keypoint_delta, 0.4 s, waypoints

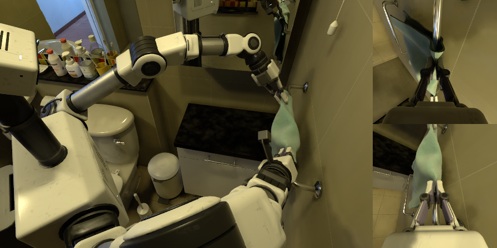R 236 539 365, 51 44 74, 80 -56 -21, 4. L 287 536 588, 57 74 -37, 73 -66 -19, 4. Camera 1866, -6 73 68, 100 8 0

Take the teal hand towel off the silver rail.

R503506499481513505519485495 L499500499496503502503498501
